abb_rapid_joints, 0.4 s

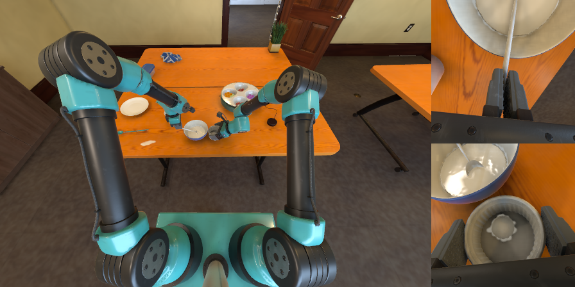R joints -4 59 95 79 31 37, 624 5 40, 25 78 -58, 95 -31 0, 89. L joints -5 42 110 -32 34 131, 609 217 104, 0 -5 -100, -99 -14 1, 6. Camera 42 0 750, 57 0 -82, 0 -100 0
T_ROB_R: MoveAbsJ [-3.7,58.6,95.5,79.4,31.5,36.6], vmax, fine, tool0;
T_ROB_R: g_MoveTo 89.2;
T_ROB_L: MoveAbsJ [-5.1,42.2,110.0,-32.1,33.8,130.9], vmax, fine, tool0;
T_ROB_L: g_MoveTo 5.8;

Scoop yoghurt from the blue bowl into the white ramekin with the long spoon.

T_ROB_R: g_MoveTo 79.5;
T_ROB_L: MoveAbsJ [-3.3,37.9,106.6,-12.8,35.4,111.4], vmax, fine, tool0;
T_ROB_L: g_MoveTo 0.0;
